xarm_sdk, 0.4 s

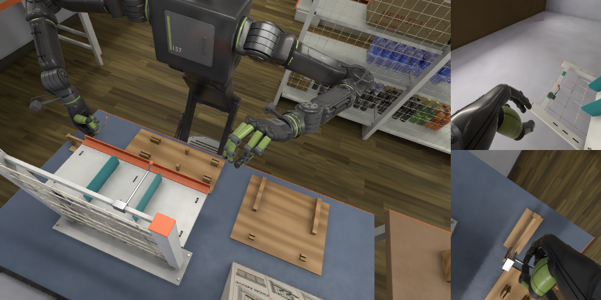R 378 -247 880, 12 86 -50, 1 -50 -86, 0, tips 18 37 106, 20 52 108, 6 45 63, -10 43 56, -22 42 51. L 458 282 1199, 83 -30 -48, -27 53 -80, 22, tips 15 -28 124, 24 -65 126, 6 -65 125, -10 -40 66, -21 -39 59. Base. Camera 734 313 1632, -55 -11 -83, -36 93 11
right.set_servo_cartesian([377.8, -246.9, 880.1, -120.0, -4.1, -5.7])
right.set_gripper_position(0)
right.move_thumb(17.8, 37.0, 105.8)
right.move_index(19.5, 52.1, 107.7)
right.move_middle(6.4, 44.5, 63.1)
right.move_ring(-10.1, 43.4, 55.7)
right.move_little(-21.9, 41.7, 50.8)
left.set_servo_cartesian([458.0, 282.0, 1199.4, -120.8, 21.2, -121.9])
left.set_gripper_position(191)
left.move_thumb(14.7, -28.5, 124.4)
left.move_index(23.7, -65.0, 125.6)
left.move_middle(6.1, -65.0, 124.9)
left.move_ring(-9.6, -40.0, 65.6)
left.move_little(-21.4, -38.8, 59.5)
base.move(0.0, 0.0, 0.0)

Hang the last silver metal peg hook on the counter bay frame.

right.set_servo_cartesian([377.3, -246.9, 885.9, -120.0, -4.1, -5.6])
right.move_thumb(17.8, 41.0, 104.8)
right.move_index(20.5, 47.1, 104.7)
right.move_middle(6.4, 44.6, 63.1)
right.move_ring(-10.2, 43.7, 55.5)
right.move_little(-21.5, 41.7, 50.8)
left.set_servo_cartesian([458.2, 282.1, 1199.3, -120.8, 21.1, -121.9])
left.set_gripper_position(192)
left.move_thumb(14.6, -28.1, 124.4)
left.move_index(23.6, -65.2, 125.5)
left.move_middle(6.2, -65.3, 124.9)
left.move_ring(-9.6, -40.2, 65.1)
left.move_little(-21.3, -38.8, 59.5)
